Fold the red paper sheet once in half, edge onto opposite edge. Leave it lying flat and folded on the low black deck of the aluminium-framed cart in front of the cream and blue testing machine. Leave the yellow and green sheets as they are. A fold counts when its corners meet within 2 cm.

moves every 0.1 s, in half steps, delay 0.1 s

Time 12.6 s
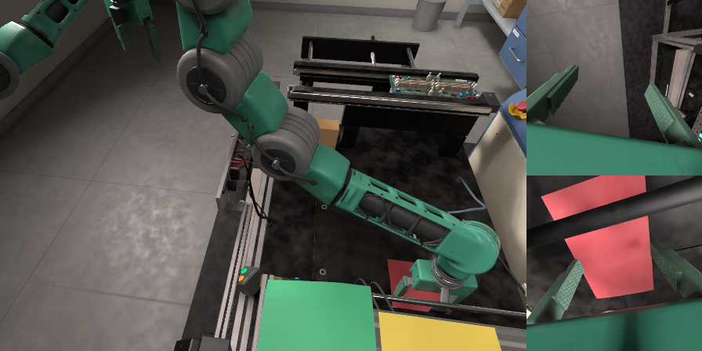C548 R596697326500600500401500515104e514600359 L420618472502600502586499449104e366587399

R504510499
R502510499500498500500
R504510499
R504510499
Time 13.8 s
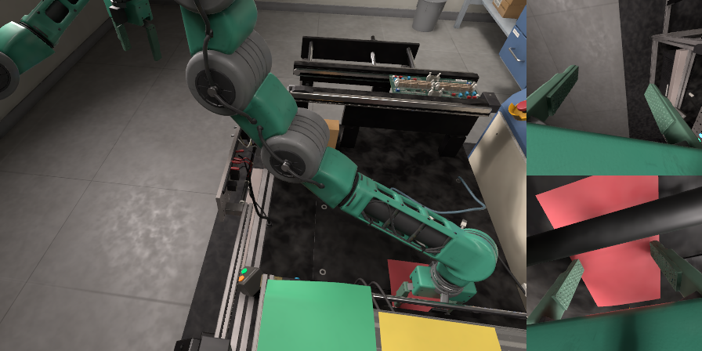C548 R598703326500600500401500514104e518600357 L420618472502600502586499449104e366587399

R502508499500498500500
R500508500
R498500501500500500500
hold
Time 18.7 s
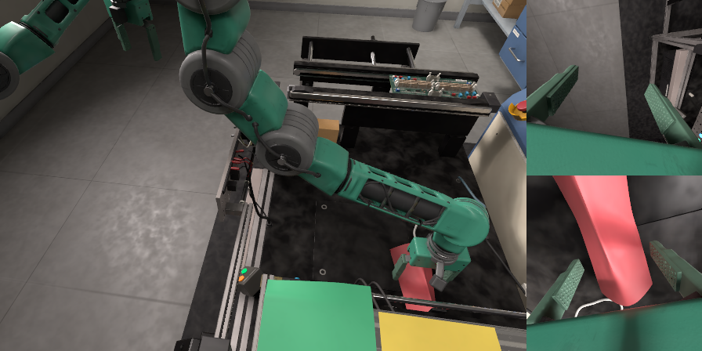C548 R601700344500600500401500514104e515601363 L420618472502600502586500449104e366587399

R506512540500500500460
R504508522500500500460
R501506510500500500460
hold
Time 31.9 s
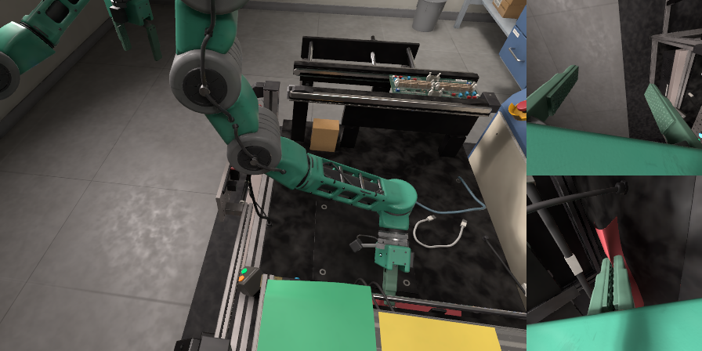C548 R573692318488557419509582557009e499607368 L420618472502600502586499449104e366587399

R501508504
R504510505
R503514508502500499500
R500518513504500499500
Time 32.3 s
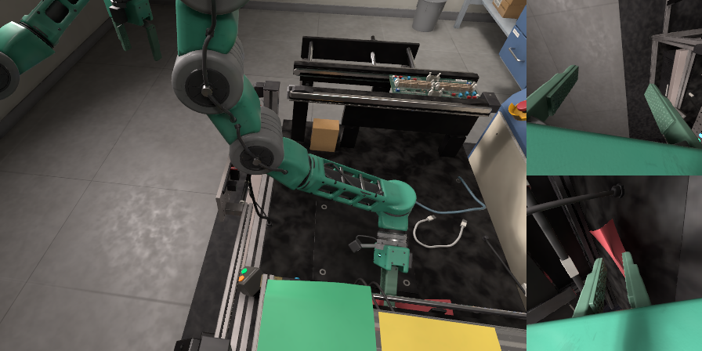C548 R573694319487557419508582557025e501607368 L420618472502600502586499449104e366587399

R502520518508500499500
R504520522510500499500
R506518528518500498500
R504516535526500495500
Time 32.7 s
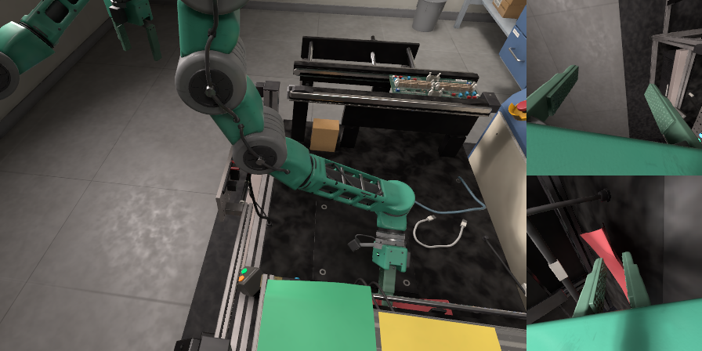C548 R573697322488561421509579560025e502607369 L420618472502600502586500449104e366587399

R505512538534500494500
R503508539538500495500
R508502542542500493500
R506498540540500494500
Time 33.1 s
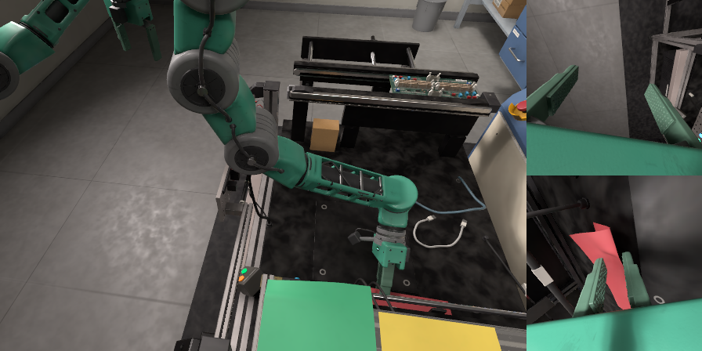C548 R574700329490575435511566575025e497607368 L420618472502600502586500449104e366587399

R506498528527500497500
R500498513512500498500
R501500504
hold
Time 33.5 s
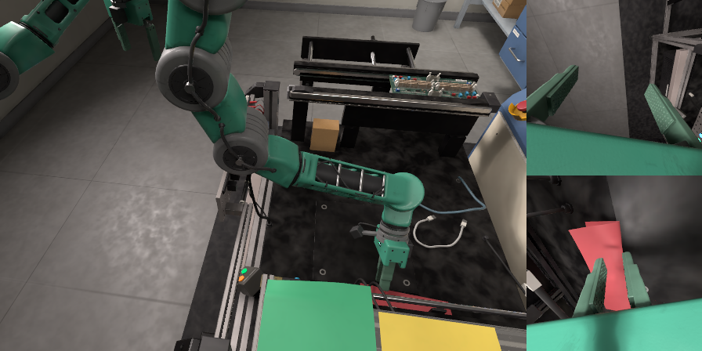C548 R575699335493587451513550586025e493607368 L420618472502600502586499449104e366587399

hold
R505494502506478500500
R511486507515456501540
R513478508520442502540
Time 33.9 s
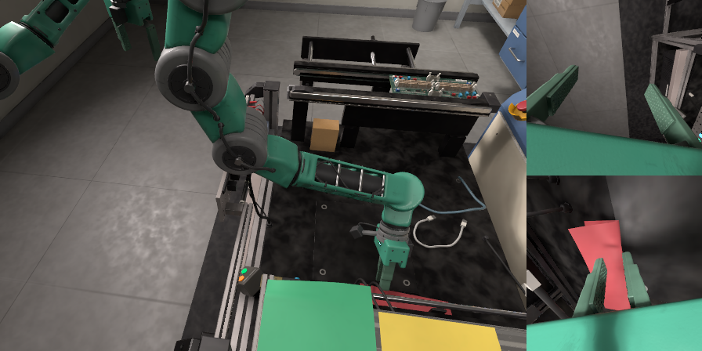C548 R576699335494587451510549587025e492607368 L420618472502600502586499449104e366587399

R519476506520442502540
R527476503520440503540
R530480500519440506540
R528484496517440507540
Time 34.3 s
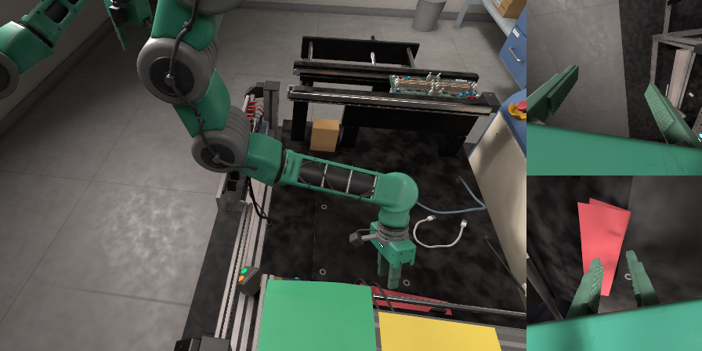C548 R580695336511593466470536588043e484606369 L420618472502600502586500449104e366587399

R528488494518440508540
R526490491517440511540
R528492488515440514538
R522496486514442514500
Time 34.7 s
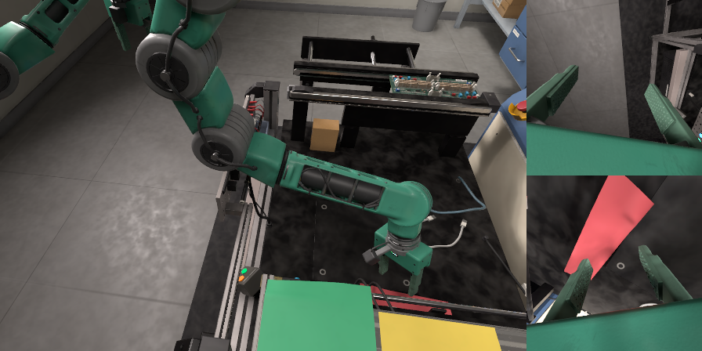C548 R585692335515597482436523573079e488605369 L420618472502600502586499449104e366587399

R519498483514442514500
R513500478512440517500
R511504477509440518500
R503504480507440519500
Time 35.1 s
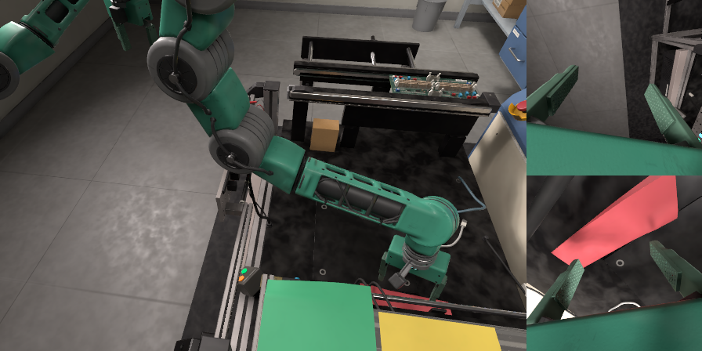C548 R588692332510599494413512548104e495604366 L420618472502600502586499449104e366587399

R497504486506444517500
R495502491504462511500
hold
hold
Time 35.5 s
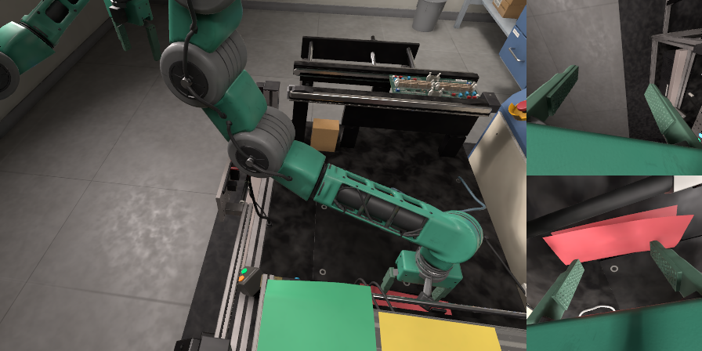C548 R588693329501600500401501516104e503603363 L420618472502600502586499449104e366587399

hold
R470510511500510500500
R445520519500518500500
R443534520501516502500
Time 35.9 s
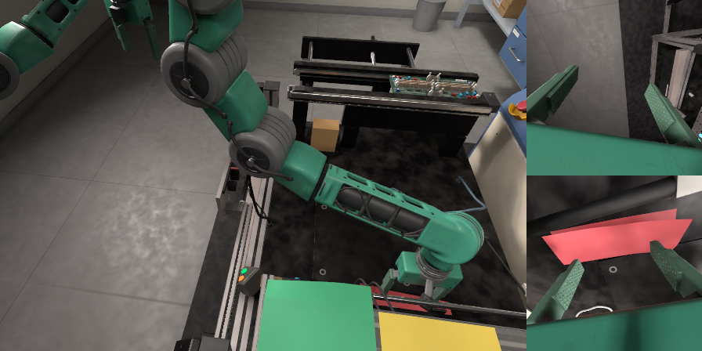C548 R588693329501600500401501516104e503603363 L420618471502600502586499449104e366587399

R474538509
R502536499
R508532497
R500528500
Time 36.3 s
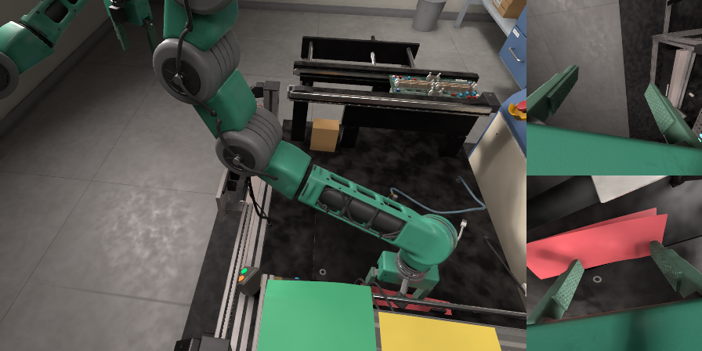C548 R581700331500600500403500523104e499605364 L420618471502600502586499449104e366587399

R494522502
R500510500
R499506503
R497494503
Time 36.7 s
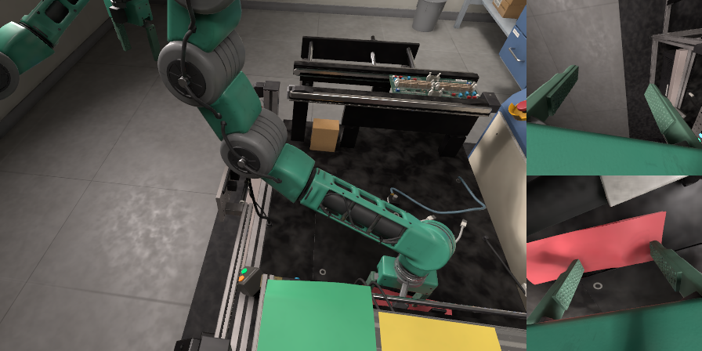C548 R581703331500600500403500523104e500605364 L420618471502600502586499449104e366587399

R497478503500502500500
R498464501
R506456498
R532468495
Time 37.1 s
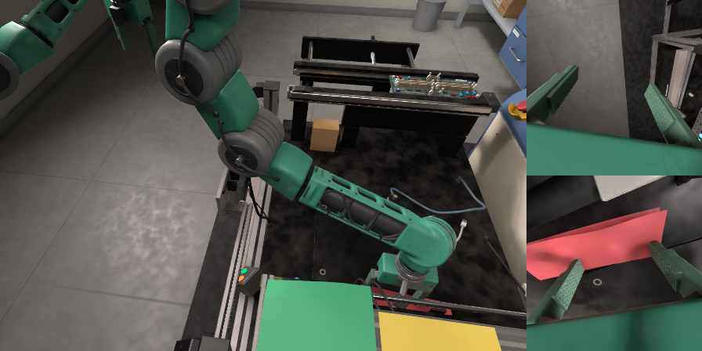C548 R580699331500600500403500523104e498604365 L420618472502600502586500449104e366587399

R561484491
R583494488
R583496488
R554510491
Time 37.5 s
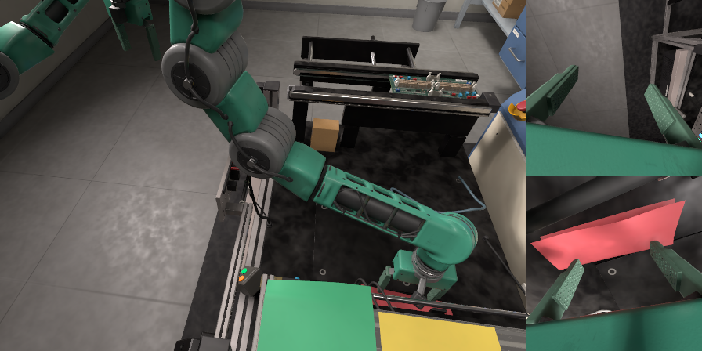C548 R589696330500600500403500523104e506603362 L420618472502600502586499449104e366587399

R520528497
R498540501
R496536501
R502526499
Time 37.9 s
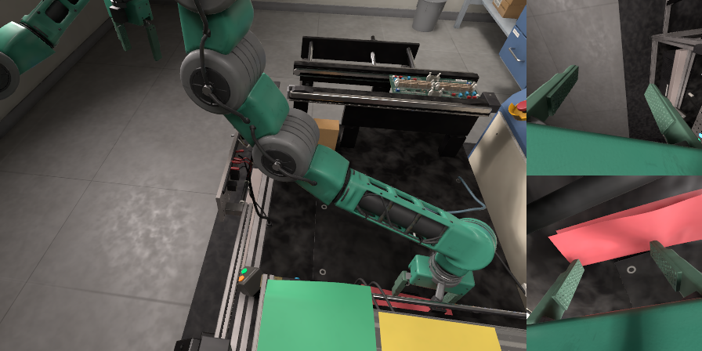C548 R596700329499600500403499523104e514602359 L420618472502600502586499449104e366587399

R502518499
R500512500
hold
hold
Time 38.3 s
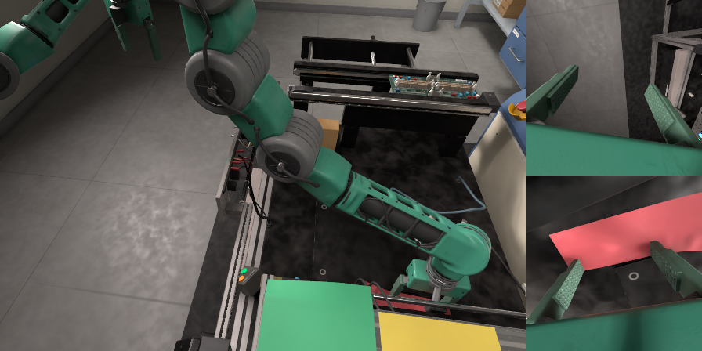C548 R597703329500600500403500523104e516602359 L420618472502600502586499449104e366587399

R495486504
R496462508
R498426513
R500404519
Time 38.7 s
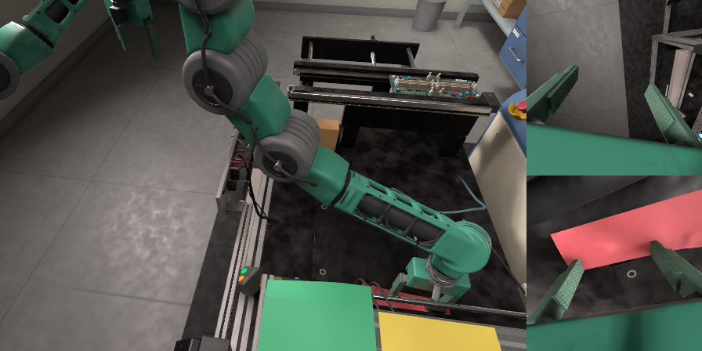C548 R596701329500600500403500523104e514602359 L420618472502600502586500449104e366587399

R501392527
R501390534
R501394538
R501396540
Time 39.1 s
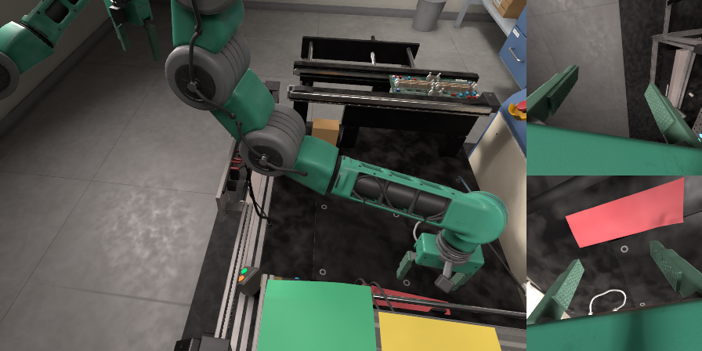C548 R596681334500600500403500523104e507601362 L420618472502600502586500449104e366587399

R500406540
R499422534
R499452522
hold
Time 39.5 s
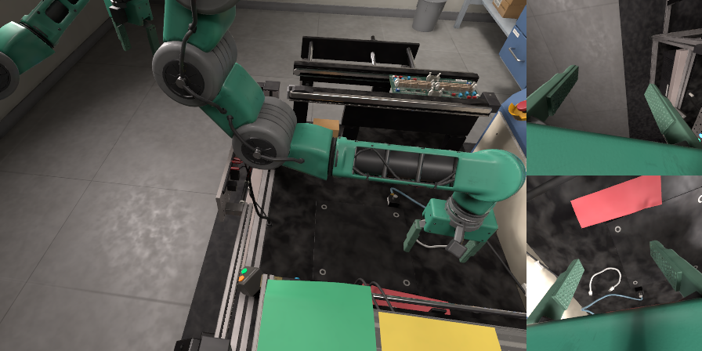C548 R596663341500600500403500523104e504599364 L420618472502600502586500449104e366587399

R499498503
hold
hold
hold
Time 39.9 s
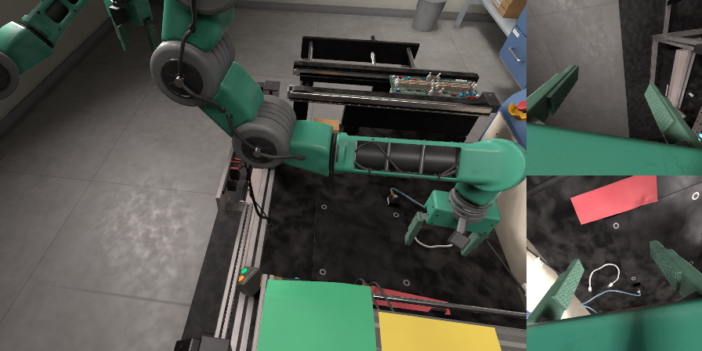C548 R596661342500600500403500523104e504599365 L420618472502600502586500449104e366587399

hold
hold
hold
hold
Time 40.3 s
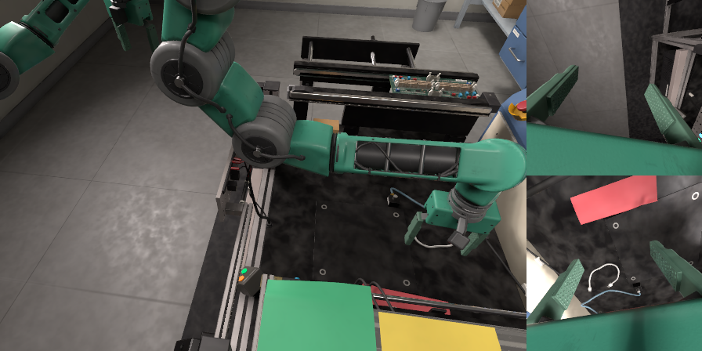C548 R596661342500600500403500523104e505598365 L420618472502600502586499449104e366587399

hold
hold
hold
hold
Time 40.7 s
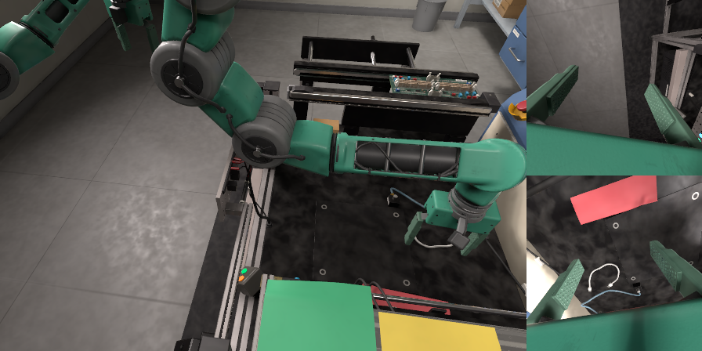C548 R596661342500600500403500523104e505598365 L420618472502600502586499449104e366587399

done
